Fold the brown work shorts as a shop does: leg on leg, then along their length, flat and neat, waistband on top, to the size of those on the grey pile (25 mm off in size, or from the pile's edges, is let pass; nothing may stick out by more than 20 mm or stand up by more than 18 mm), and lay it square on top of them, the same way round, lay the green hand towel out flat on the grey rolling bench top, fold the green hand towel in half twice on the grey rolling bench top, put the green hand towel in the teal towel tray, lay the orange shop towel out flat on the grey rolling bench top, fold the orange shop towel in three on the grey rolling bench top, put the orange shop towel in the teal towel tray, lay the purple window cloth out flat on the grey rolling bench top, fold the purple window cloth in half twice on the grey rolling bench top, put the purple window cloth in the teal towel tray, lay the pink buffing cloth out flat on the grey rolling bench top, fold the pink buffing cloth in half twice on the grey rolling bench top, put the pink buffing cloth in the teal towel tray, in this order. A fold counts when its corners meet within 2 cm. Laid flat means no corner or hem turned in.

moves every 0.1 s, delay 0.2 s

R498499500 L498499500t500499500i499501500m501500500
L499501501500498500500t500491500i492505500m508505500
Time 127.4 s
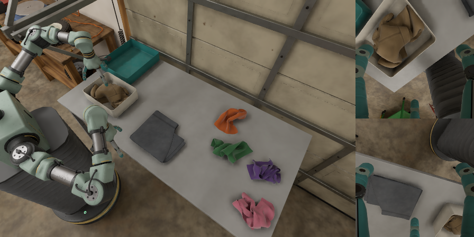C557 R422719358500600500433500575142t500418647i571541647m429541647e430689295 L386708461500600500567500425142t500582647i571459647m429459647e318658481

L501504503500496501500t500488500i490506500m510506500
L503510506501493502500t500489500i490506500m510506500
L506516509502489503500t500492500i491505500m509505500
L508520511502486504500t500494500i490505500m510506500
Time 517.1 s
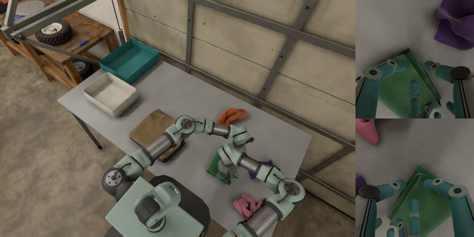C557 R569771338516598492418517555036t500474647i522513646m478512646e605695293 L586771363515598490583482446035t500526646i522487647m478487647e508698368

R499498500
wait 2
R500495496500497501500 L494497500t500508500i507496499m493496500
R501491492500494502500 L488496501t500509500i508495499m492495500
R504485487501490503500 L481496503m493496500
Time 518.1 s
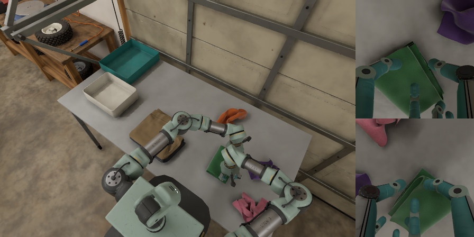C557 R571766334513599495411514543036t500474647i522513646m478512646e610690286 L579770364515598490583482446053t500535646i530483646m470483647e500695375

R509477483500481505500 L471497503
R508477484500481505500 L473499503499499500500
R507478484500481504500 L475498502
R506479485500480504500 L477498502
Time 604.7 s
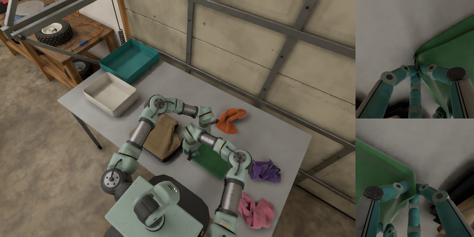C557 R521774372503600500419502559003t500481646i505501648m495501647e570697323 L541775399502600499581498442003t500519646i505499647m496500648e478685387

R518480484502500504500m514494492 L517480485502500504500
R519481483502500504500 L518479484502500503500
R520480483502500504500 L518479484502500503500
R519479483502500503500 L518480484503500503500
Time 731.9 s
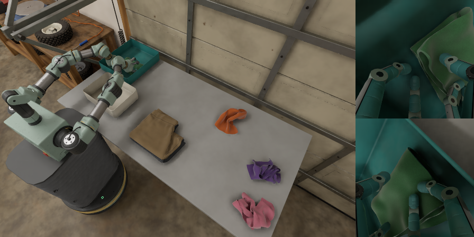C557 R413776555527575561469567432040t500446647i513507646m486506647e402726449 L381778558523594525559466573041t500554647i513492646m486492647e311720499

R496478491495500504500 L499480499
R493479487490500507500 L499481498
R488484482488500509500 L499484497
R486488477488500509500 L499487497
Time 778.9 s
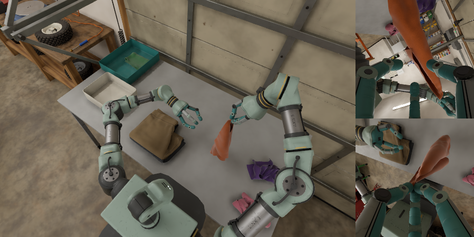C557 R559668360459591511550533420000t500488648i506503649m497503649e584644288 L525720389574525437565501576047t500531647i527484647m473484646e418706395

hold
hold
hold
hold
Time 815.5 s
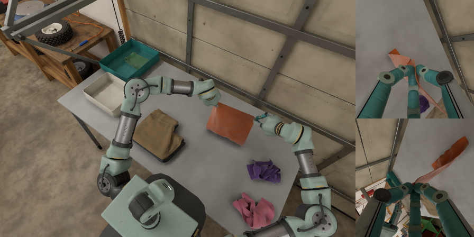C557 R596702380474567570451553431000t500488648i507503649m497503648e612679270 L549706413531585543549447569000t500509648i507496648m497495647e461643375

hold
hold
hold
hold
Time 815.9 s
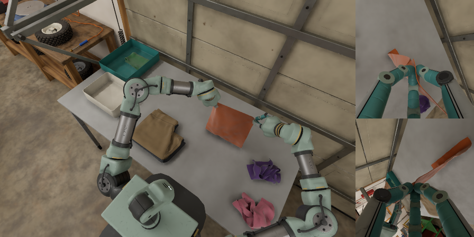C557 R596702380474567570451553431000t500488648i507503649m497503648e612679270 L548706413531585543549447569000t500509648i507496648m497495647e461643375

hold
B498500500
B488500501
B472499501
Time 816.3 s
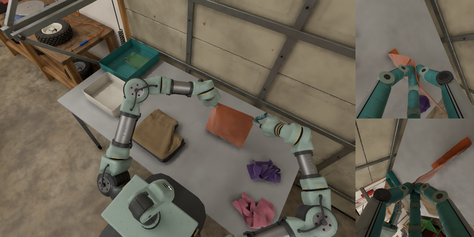C557 R596702380474567570451553431000t500488648i507503649m497503648e612679270 L548706413531585543549447569000t500509648i507496648m497495647e461643374

B458498502
B453498502
B458499503
B472499502
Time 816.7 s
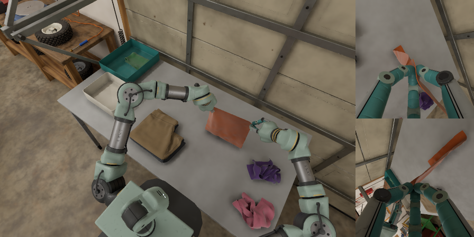C557 R587702368473567570452553431000t500488648i507503649m497503648e604678257 L539706401530585543549447569000t500509648i507496648m497495647e452642362

hold
hold
L505506508
hold
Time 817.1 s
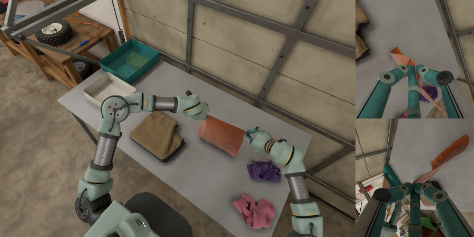C557 R582701361473566570452554431000t500488648i507503649m497503648e599679253 L534705394531585544548447569000t500509648i507496648m497495647e449644356

hold
hold
hold
hold
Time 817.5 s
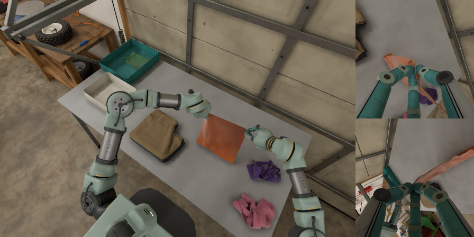C557 R583702362473566570452554431000t500488648i507503649m497503648e600679252 L535706395530585544549447569000t500509648i507496648m497495647e448643356

hold
hold
hold
R497497497
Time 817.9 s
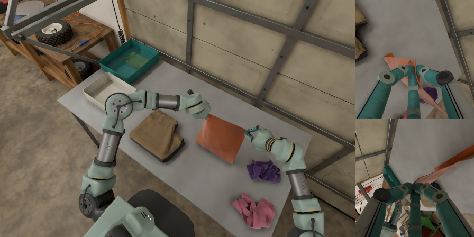C557 R584703363473567569452553430000t500488648i507503649m497503648e600679253 L536707396530585543549447570000t500509648i507496648m497495647e449643357

hold
hold
hold
hold
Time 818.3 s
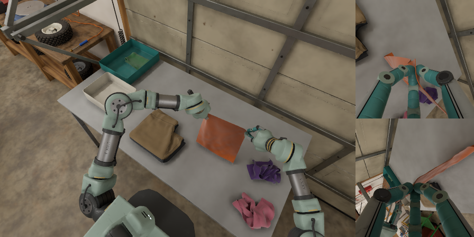C557 R583702363473567570452553431000t500488648i507503649m497503648e600679253 L535706396530585543549447570000t500509648i507496648m497495647e448643356

hold
hold
R498498499
hold
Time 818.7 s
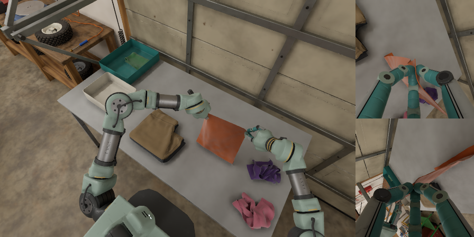C557 R583702363473567570452553430000t500488648i507503649m497503648e600679253 L535706396530585543549447570000t500509648i507496648m497495647e449643356

hold
L499499500
hold
hold
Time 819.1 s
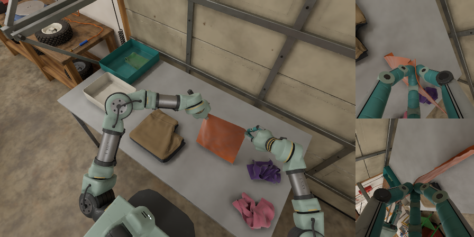C557 R583702363473567570452553430000t500488648i507503649m497503648e600679253 L535706396530585543549447570000t500509648i507496648m497495647e448643356

hold
hold
hold
hold
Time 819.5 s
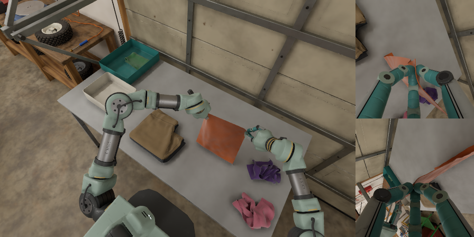C557 R583702363473567570452553430000t500488648i507503649m497503648e600679253 L535706396530585543549447570000t500509648i507496648m497495647e449643357

hold
hold
hold
hold
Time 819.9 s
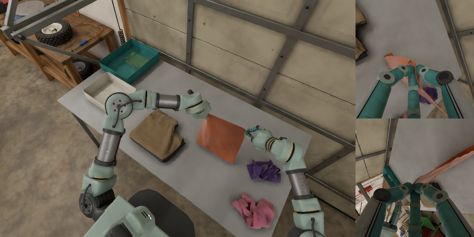C557 R583702363473567570452553430000t500488648i507503649m497503648e600679253 L535706396530585543549447570000t500509648i507496648m497495647e449643356

hold
R499496499 L498497499
R499494499 L499494499
R499490499 L499490499
R499488499 L499487500
R499485500 L500484500501500499500
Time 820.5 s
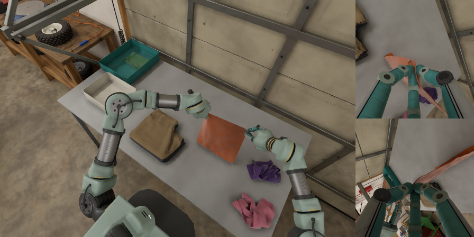C557 R584701363473567570452553430000t500488648i507503649m497503648e600678253 L535705396530585543549447570000t500509648i507496648m497495647e449643356

R500484501501501499500 L501482501
R501483502 L502482502
R502484503 L504483504501501499500
R504487506501500499500 L506487508502501499500
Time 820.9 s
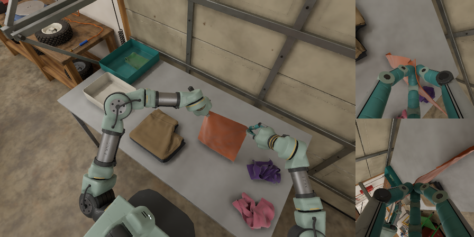C557 R584696363474566570452554431000t500488648i507503649m497503648e599676254 L536700396531584544548446569000t500509648i507496648m497495647e449641355

R507491510502500498500 L508491511503500498500
R509494512503500498500 L508496513
R509497514503500498500 L509497514502500498500
R509498515503500498500 L509498514502500498500
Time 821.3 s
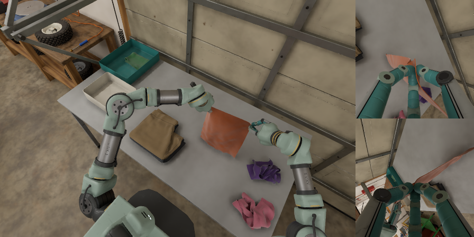C557 R586692366475566571452556432000t500488648i507503649m497503648e598674256 L539696399532583546548444568000t500509648i507496648m497495647e451641354

R509498515 L509499513503500498500
R508498514502501498500 L508499513503500498500
R508499513503501498500 L507499513503500498500
R507500512 L507498512502500498500
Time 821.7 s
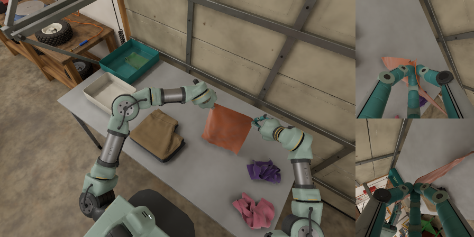C557 R590692372476564573454559434000t500488648i507503649m497503648e596675261 L543695405534581548547441566000t500509648i507496648m497495647e454644355

R507500511502500499500 L507498511
R507499509501500499500 L507498510501500499500
R506499509501500499500 L507499511502500499500
R506499509501501499500 L506499510
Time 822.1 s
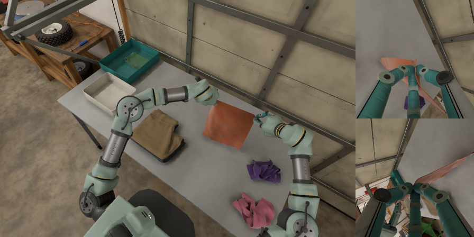C557 R594692377477562575455561435000t500488648i507503649m497503648e593676266 L546695410535579550546439565000t500509648i507496648m497495647e459648356

R505499509502500499500 L505499510502500498500
R505500509502500498500 L505500509
R505500508502500498500 L505501509502500498500
R502502506 L503503505
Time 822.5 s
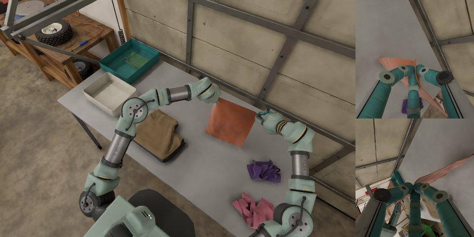C557 R597693381478561576455563437000t500488648i507503649m497503648e591676270 L549696414536578551545437564000t500509648i507496648m497495647e462650356

R501504502 L500506502
R498505499501500500500 L498507498
R497505497 L497507497
R495506495 L495507495
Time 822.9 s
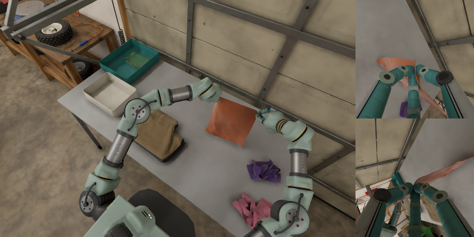C557 R598694383479561577456564437000t500488648i507503649m497503648e591678272 L550698416537577552544436563000t500509648i507496648m497495647e463652357

R494507493 L494507494
R493507492499500500500 L493507492
R492507491 L493507491
R492507490499500501500 L493507490499500501500
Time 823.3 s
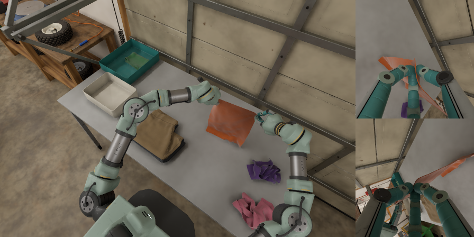C557 R597697381479560577456564437000t500488648i507503649m497503648e593679269 L549701414537577552544436563000t500509648i507496648m497495647e460651358

R491507489 L493507491
R492508490499500501500 L493507490
R492510490 L492508490499500500500
R492511490498500501500 L491510489498500501500
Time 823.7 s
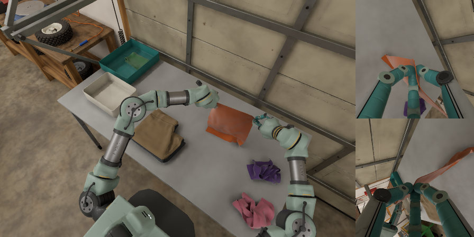C557 R594700378478561576455563437000t500488648i507503649m497503648e596681265 L547704411536578552545437563000t500509648i506496648m497495647e458650358

R491511489498500501500 L490511489
R491510490 L491511490498500501500
R493509491499500501500 L492509491
R494506494 L494507493499500501500
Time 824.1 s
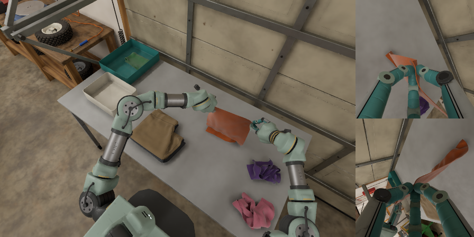C557 R592705374478562575454561435000t500488648i507503649m497503648e598683261 L544708407535579550545438565000t500509648i506496648m497495647e455650359

R495504496 L495505495
R497502497499500500500
hold
L498499499
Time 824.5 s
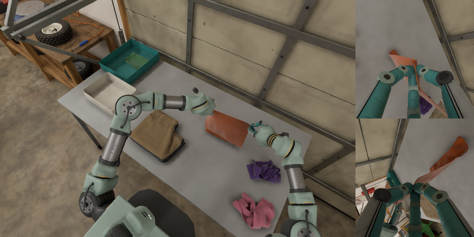C557 R591707373477563575454561435000t500488648i507503649m497503648e599684259 L543711405535580550546439565000t500509648i507496648m497495647e455650359

hold
hold
hold
hold
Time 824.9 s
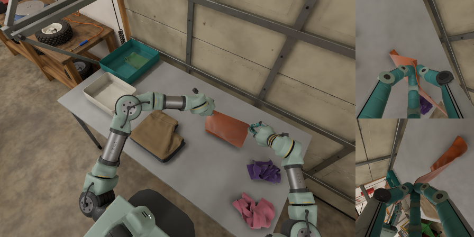C557 R591707372477563574454560435000t500488648i507503649m497503648e599684259 L543711405535580550546439565000t500509648i507496648m497495647e455650359

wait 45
R497500497 L497501497499500500500
R495503494 L495503495
R493507490499501500500 L492507491499500501500
R491511488498501500500 L491510489499500501500
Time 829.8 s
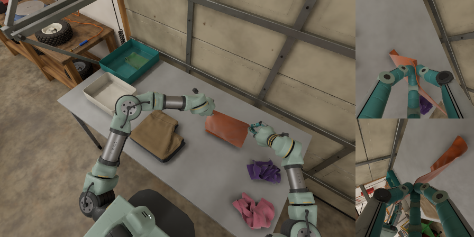C557 R590707372477563574454560435000t500488648i507503649m497503648e599684258 L543711405535580549546440565000t500509648i507496648m497495647e454650359

R488514485497501500500 L489514486498500501500e495507507
R487516482496501500500 L487516484497500501500
R486517481496501500500 L486519482497500502500
R486517480496501501500 L486519482497500502500
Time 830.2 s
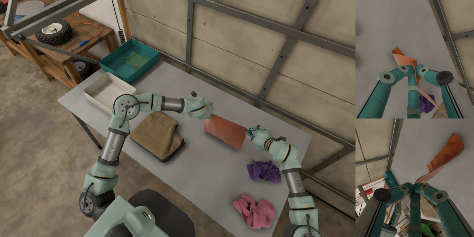C557 R588711368478564573453559434000t500488648i507503649m497503648e600685255 L541715402534581548547441566000t500509648i507496648m497495647e453650360

R486518481496501501500 L485520482497500502500
R487518481496501501500 L485519483497500502500
R486518483496501500500 L486520482497500502500
R485517483496501500500 L486520481497500502500
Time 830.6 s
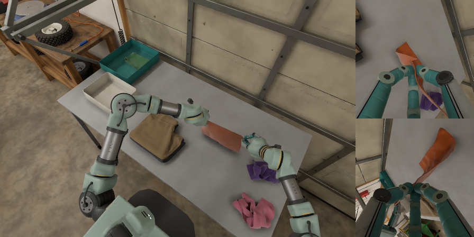C557 R583719361479568570452555432000t500488648i507503649m497503648e602687249 L535723394532584545548445569000t500509648i507496648m497495647e449651362

R484518483496501500500 L486520480497500502500
R484518482496501500500 L485518481497500502500
R484519481496501500500e501501494 L484517482497500502500
R483519480495501500500 L484518482496500502500
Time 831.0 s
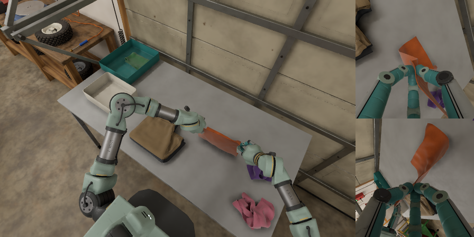C557 R579725355479571567451552430000t500488648i507503649m497503648e603688246 L531730388530586542549449570000t500509648i507496648m497495647e448652363

R484520480494502500500 L484519482496500503500
R485520480494502500500 L484519482496500503500
R485521481494501500500 L484520482496500503500
R485522481494501500500 L485520481496500503500
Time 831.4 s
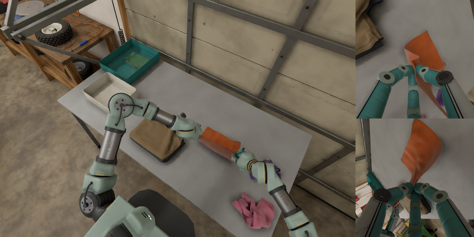C557 R573734347481576563449547428000t500488648i507503649m497503648e604688242 L525738381527589538551454573000t500509648i507496648m497495647e446654364

R484521481494501500500 L486520480496500503500
R484521481494502500500 L486520480496500503500
R483521480493502500500 L486520480496500503500e500517510
R483522481493502500500 L487519482496500502500
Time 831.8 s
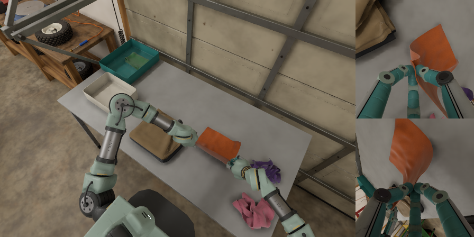C557 R568741341481579558448542426000t500488648i507503650m497503648e604689241 L521745375524591534552458574000t500509648i507496648m497495647e446656366

R483522482494501500500 L487519483496500502500
R484522482494501500500 L487520486496500503500
R486520482494501500500 L487519485496500503500
R487518482495501499500 L488517485496500502500
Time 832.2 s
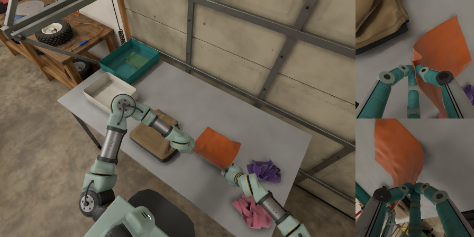C557 R562751333483584551446536423000t500488648i507503650m497503648e605692241 L516753367521594529553465577000t500509648i507496648m497495647e446662369

R488518483495501499500 L489516485497500502500
R488517484495501499500 L490516486497500502500
R488516485495501500500 L490516486497501502500
R488516484494501500500 L489516485497500502500
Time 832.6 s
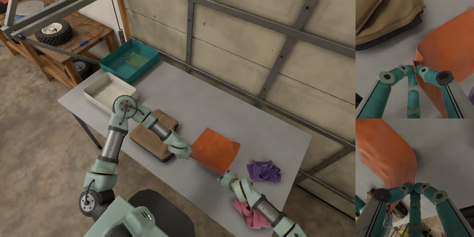C557 R558758327484587546445531422000t500488648i507503650m497503648e605694242 L512760362518595525555470578000t500509648i507496648m497495647e447666370

R487517484494501500500e499504507 L488516485496500503500
R487517483494501499500 L488516485496500503500
R487516484494501499500 L488517485496500503500
R487515484494501499500 L488516484497500502500
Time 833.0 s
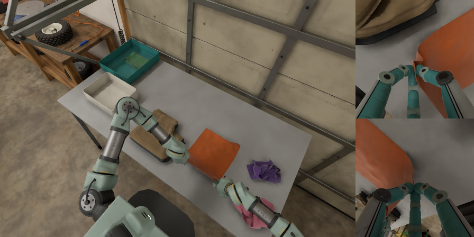C557 R554765321485591540444525421000t500488648i507503650m497503648e604696244 L508766357515597520556475579000t500509648i507496648m497495647e448670372

R488513486495501499500 L490513486497500502500
R489511488496501499500 L491509488e504506501
R490509489497501499500 L493507490498500501500
R491508490497500499500 L493508490498500501500
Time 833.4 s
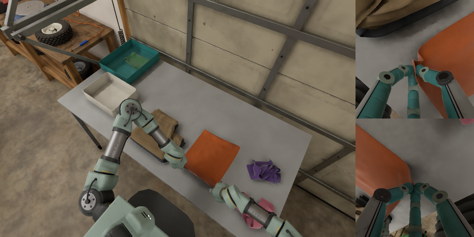C557 R550771315486593534444521420000t500488648i507503650m497503648e604698246 L505772352512598516556480580000t500509648i507496648m497495647e449674372

R491509490497500499500 L493509491498500501500
R492509491496500498500 L493508491498500501500
R491509491496501498500 L492507491
R491509491496501498500 L492506491498500501500
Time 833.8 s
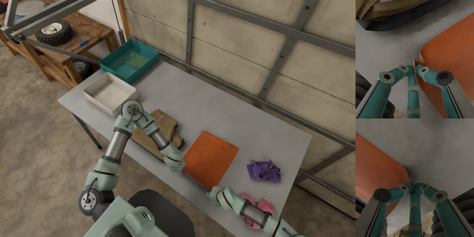C557 R547775312488595530444518419000t500488648i507503650m497503648e603700249 L503776348511598514556482581000t500509648i507496648m497495647e450676373

R492508491496501499500 L492506491498500502500
R494506491497500499500 L493504492
R496504493498500499500 L495503493499500501500
R497503495498500499500
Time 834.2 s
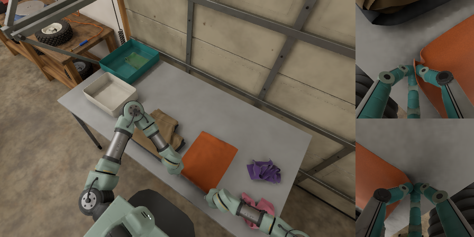C557 R544778309490596525443515419000t500488648i507503650m497503648e602701252 L500778345509599512557485581000t500509648i507496648m497495647e451678373

L498500498
hold
hold
L499499499
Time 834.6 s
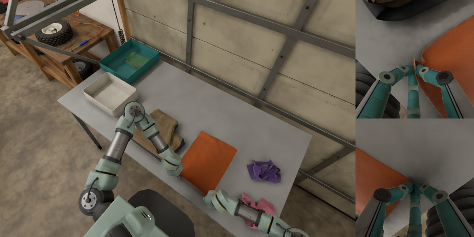C557 R544780307491597523443514419000t500488648i507503650m497503648e602702253 L499779344508599511557486581000t500509648i507496648m497495647e451679373

hold
L499499499
hold
Rt500511494i485492490m511492491 Lt500490495i489507493m507508494
Rt500499497i499501495m497501496 Lt500503497i502499497m495501498
Rt500485498i515510497m481510498 Lt500518499i516491499m481492500
Rt500481499i520513498m476513499 Lt500522498i520489499m476489500
Rt500483500i519512500m478512501 Lt500519500i519489501m479489501
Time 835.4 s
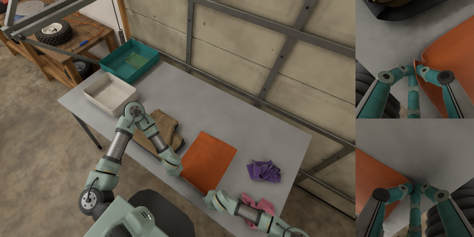C557 R544780307491597523443514419006t500485646i509504646m493504646e602702253 L499779344508599511557486581007t500514647i509494646m492494645e451679373

Rm488507500 Li511494500m489494500
Rm495502500 Lt500503500i504498500
hold
hold
